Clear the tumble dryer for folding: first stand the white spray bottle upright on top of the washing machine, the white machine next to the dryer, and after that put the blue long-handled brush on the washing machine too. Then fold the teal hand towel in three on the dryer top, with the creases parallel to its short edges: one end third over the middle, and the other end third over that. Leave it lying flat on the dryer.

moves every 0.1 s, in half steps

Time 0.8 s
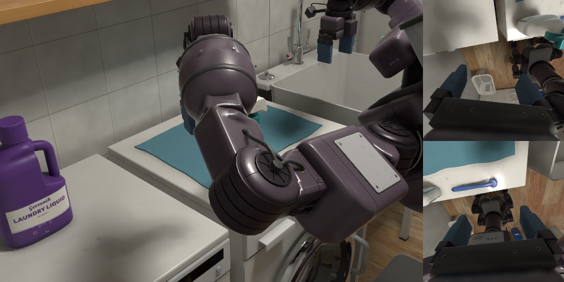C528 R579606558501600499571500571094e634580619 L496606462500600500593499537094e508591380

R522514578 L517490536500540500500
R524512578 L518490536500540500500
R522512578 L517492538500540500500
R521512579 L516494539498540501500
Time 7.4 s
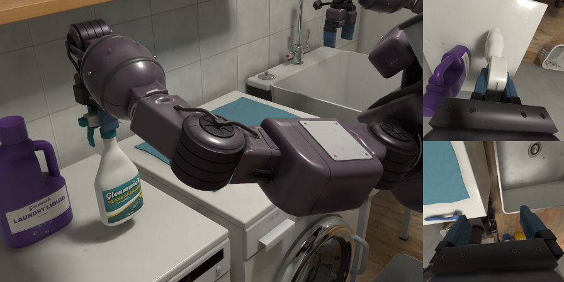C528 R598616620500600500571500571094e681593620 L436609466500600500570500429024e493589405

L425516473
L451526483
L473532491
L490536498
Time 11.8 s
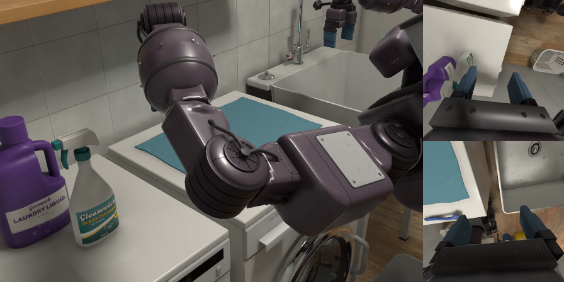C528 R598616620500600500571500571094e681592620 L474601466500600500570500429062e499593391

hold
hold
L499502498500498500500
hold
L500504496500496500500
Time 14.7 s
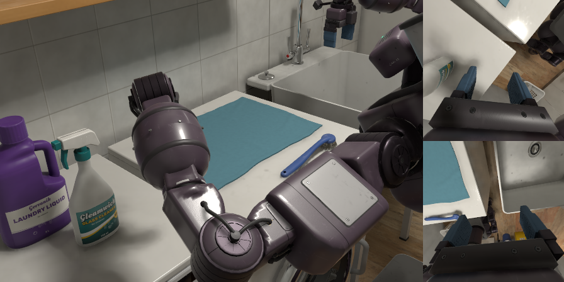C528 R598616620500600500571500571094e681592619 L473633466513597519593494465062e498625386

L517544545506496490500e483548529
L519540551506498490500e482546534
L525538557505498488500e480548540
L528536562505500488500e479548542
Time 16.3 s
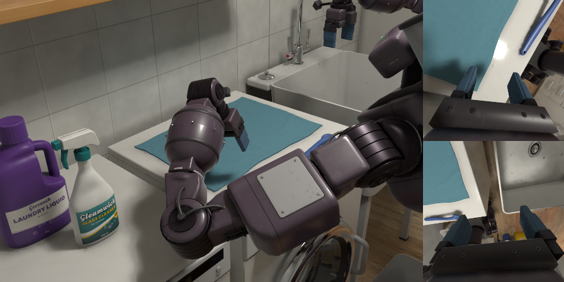C528 R598616620500600500571500571094e681592619 L508652519536591521585477453062e481648433

L569496552499512503500e487486576
L570496549497512504500e489482575
L569496543497512504500e491480574
L568494537496512506500e493474573
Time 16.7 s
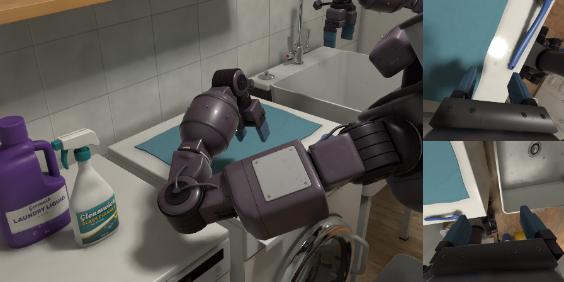C528 R598616620500600500571500571094e681592619 L523651530535592516582478446062e479645449

L566496531497512508500e494472571
L564496528497512508500e497468569
L562498524496512509500e500466565
L559498519497510511500e502462562
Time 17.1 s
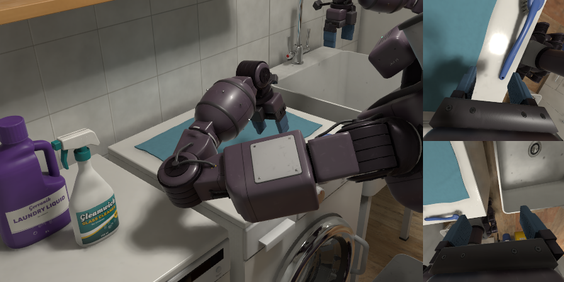C528 R598616620500600500571500571094e681592619 L536650536531595511578481440062e478639464

L555500515497510511500e503462559
L550502510497510511500e505462554
L545502508497508511500e507460553
L541500506497508513500e509458547
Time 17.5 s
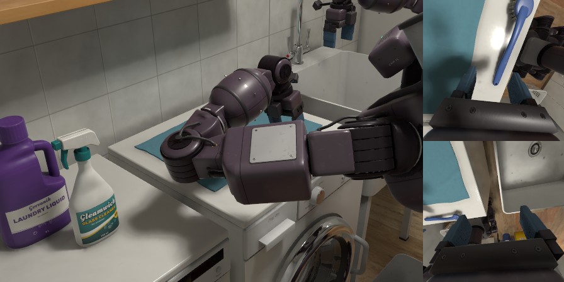C528 R598616621500600500571500571094e681592619 L547651538524597506575486436062e479630475

L538502503497508513500e509460545
L533504503497506513500e510460542
L531506500497504511500e511464539
L527504500497504511500e511464535
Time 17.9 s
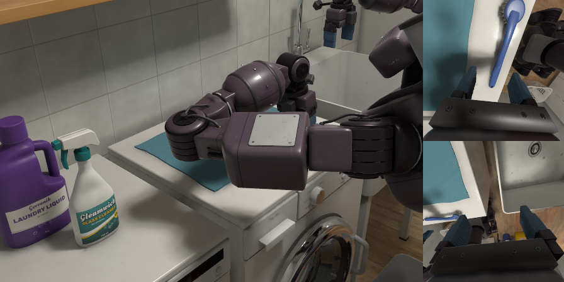C528 R598616621500600500571500571094e681592619 L554652539515599503573491433062e481623484

L523504497498506510500e511466530
L520504499498504510500e512466528
L515506499498504510500e511470526
L513504498498502510500e512472523
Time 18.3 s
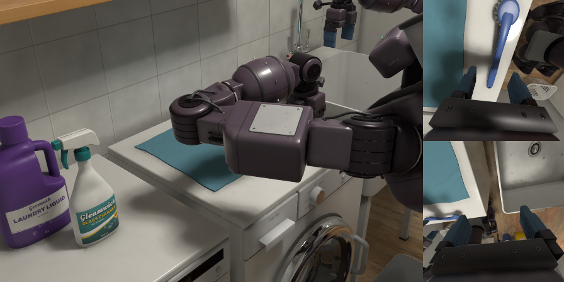C528 R598616620500600500571500571094e681592619 L558652538508600501572495430062e484616490

L512504496498502510500e510476520
L510502497499502507500e510478515
L509502495498502505500e506482512
L505502497500502504500e505486511
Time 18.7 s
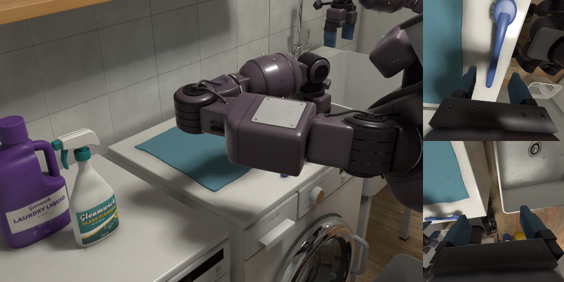C528 R598616620500600500571500571094e681592619 L560653537502600500571499429062e485611493

L504502498500502504500e505488509
Le505490506
L504500498
hold
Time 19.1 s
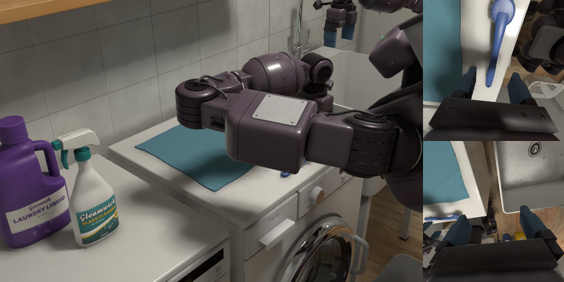C528 R598615620500600500571500571094e681592619 L561653537500600500570500429062e486609495

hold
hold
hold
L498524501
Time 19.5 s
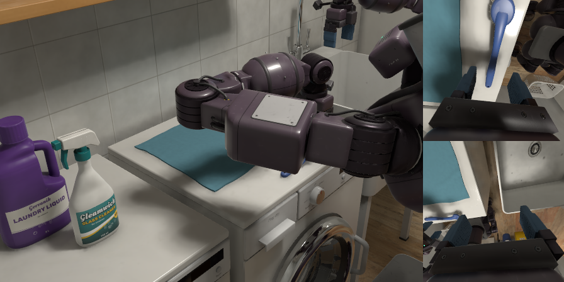C528 R598616620500600500571500571094e681592620 L561653537500600500570500429062e486609495

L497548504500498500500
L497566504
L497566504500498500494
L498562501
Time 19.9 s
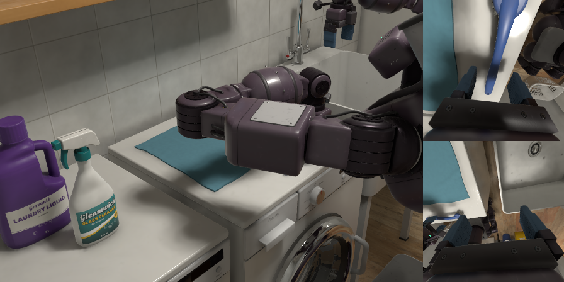C528 R598616620500600500571500571094e681592620 L561665538500600500571500430062e486617495

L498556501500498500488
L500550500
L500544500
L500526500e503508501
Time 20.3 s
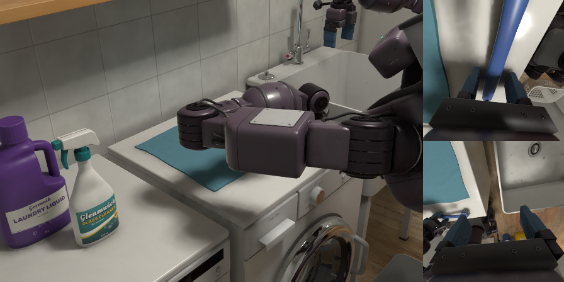C528 R598616620500600500571500571094e681592620 L560676538500600500572500430050e486624495

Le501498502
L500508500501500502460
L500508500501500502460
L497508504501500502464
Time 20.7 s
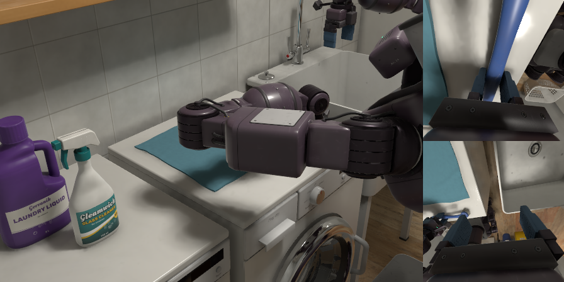C528 R598616620500600500571500571094e681592620 L561676538501600500571499430025e486624495

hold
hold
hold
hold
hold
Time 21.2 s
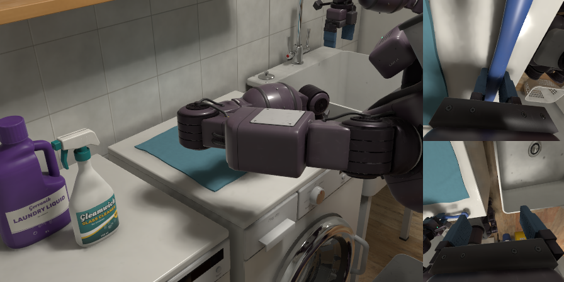C528 R598616620500600500571500571094e681592620 L561676538501600500571499430024e486624495

L495484503
L487456502
L468430494
L450422481
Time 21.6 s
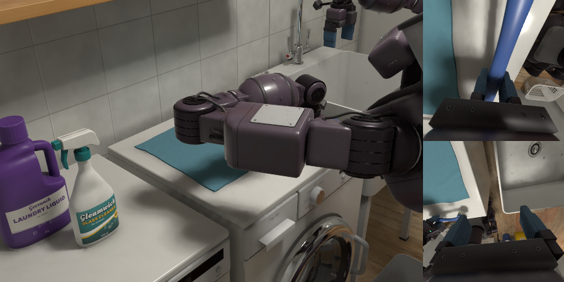C528 R598615620500600500571500571094e681593620 L556666537500600500571500430024e484619492

L424444465
L407472455
L399490448e465478372
L400490446e476474371
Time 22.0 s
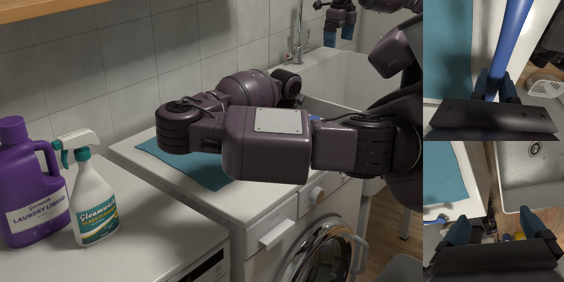C528 R598616620500600500571500571094e681592620 L537660528500600500571500430024e477612471

L403492442e486476368
L404496439e496478369
L406498436e506476371
L411498431e516474373
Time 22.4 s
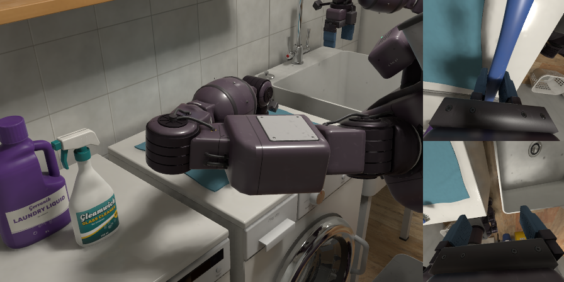C528 R598616620500600500571500571094e681592620 L518659515500600500571500430024e475607443

L415500427e525472373
L417504421e534472383
L420506419497500499500e539468388
L426508417
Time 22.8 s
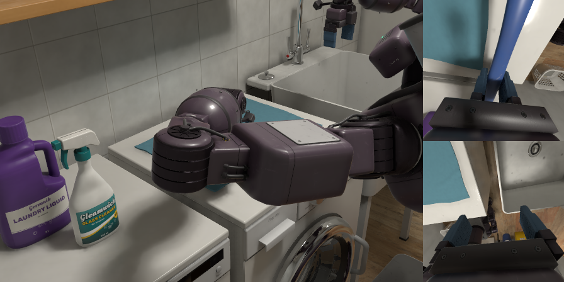C528 R598616620500600500571500571094e681592619 L501660499500600500571500430024e482601419

L428506413
L429508410
L427508411
L428510413
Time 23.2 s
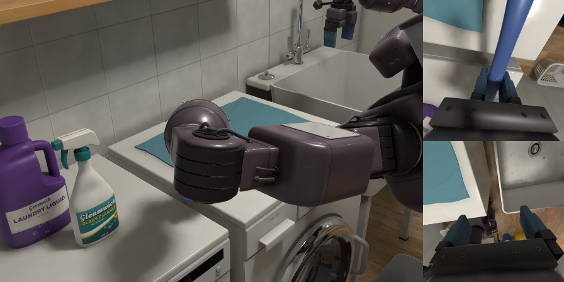C528 R598616620500600500571500571094e681592619 L486661481500600500571500430024e493593400

L428508413
L428508413
L428508413502500499500e544478459
L429510415e537484467
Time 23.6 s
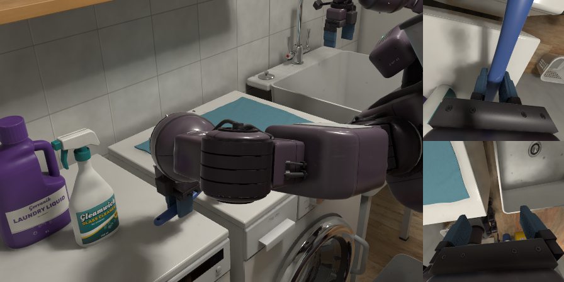C528 R598616620500600500571500571094e681592619 L471663463500600500571500430024e503587390

L434514419e528490476
L440522427
L454532445
L467540463
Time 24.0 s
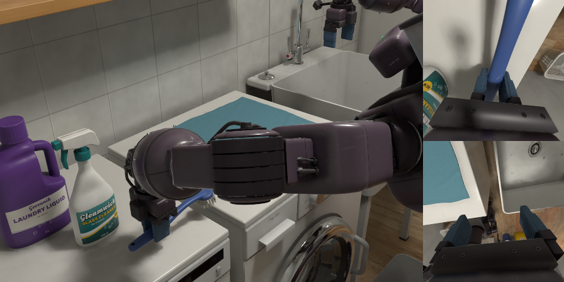C528 R598616620500600500571500571094e681592619 L460668449500600500571500430024e507586386

L483546480
L489544488500500500534
L495530496
L497512499
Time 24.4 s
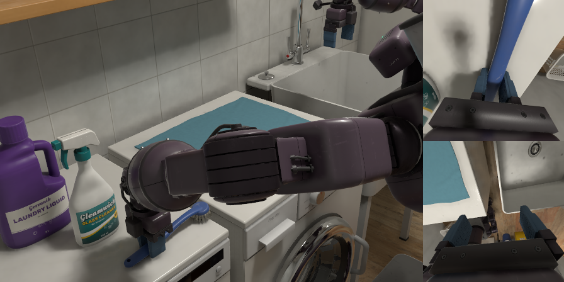C528 R598616620500600500571500571094e681592619 L458675447500600500571500430025e505587388

hold
hold
hold
hold
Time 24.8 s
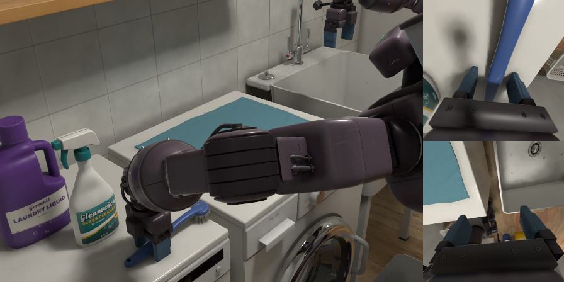C528 R598616620500600500571500571094e681592619 L458675447499600500571501430058e505587388

hold
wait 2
R488506504 L499478503499494498500
R477514507501500502497 L501450506499486498500
R467522510 L511424521500478500500
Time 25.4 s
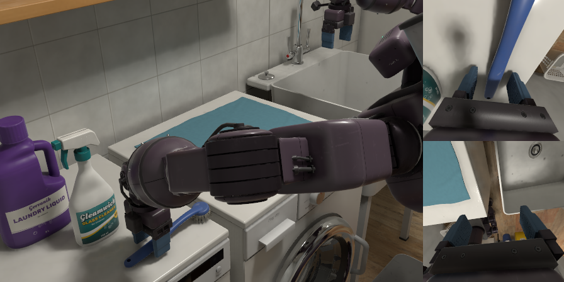C528 R596617621500600500570500571094e679593620 L458671447500600500574500433058e506586387

R466526513504500503500 L528418542500474500500
R458530515504500503496 L546440564500472500500
R453532518504500503495 L562472581500474500500
R450534517502500504500 L570490592500474500500
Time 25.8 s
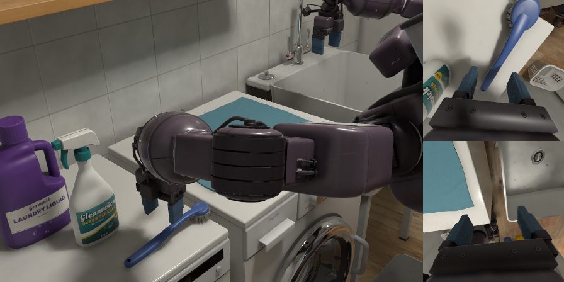C528 R588623624498600502571500571086e673595623 L467659459500600500586500448058e506585388

R452532516503500505497 L571492594500474500500
R454530515 L572492591500474500500
R452532516504500503500 L572494591500474500500
R451534518504502503500 L573494593500476500500
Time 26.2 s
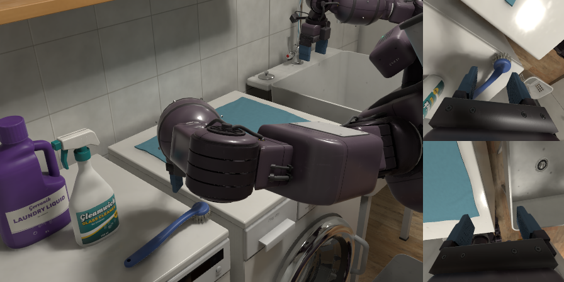C528 R578629627496600504571500571083e664599625 L481657478499600500594501465058e497590396

R453534518504502503495 L573494593500476500500
R454532515504500503500 L572492591502474499500e439538583
R454532515505500504500 L570494592502474499500e444532592
R452532516 L570494592500474500500e447534606
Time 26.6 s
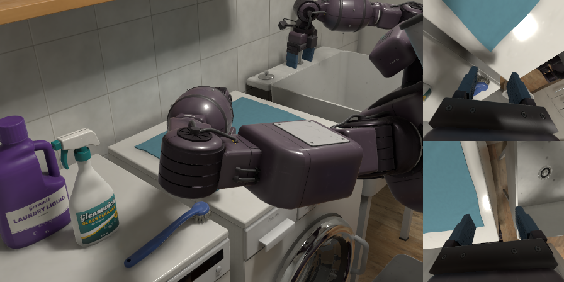C528 R568636631494600506571500570078e656602626 L496656497500600500598500482058e484598413

R453536518502500504495e461512502 L572498591500474500500e451538615
R451534518504500503500 L570498592500474500500e460534619
R452530516505500504500 L572498591502474499500
R454530515 L573500593502474499500
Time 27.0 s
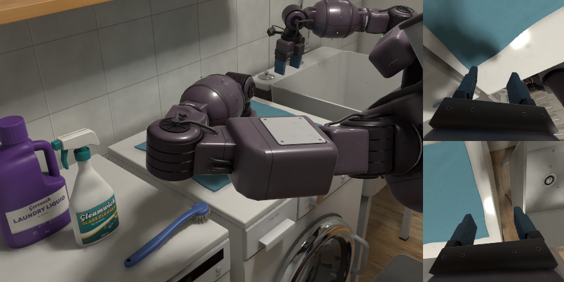C528 R559643635492599508571500570073e648605627 L511655516500600500600500500058e476605438

R453536518502500504496 L571506594500474500500
R453534518504500503500 L571508594500474500500
R454532515505500504497 L572508591502476499500e510516630
R454530515 L571508590502476499500
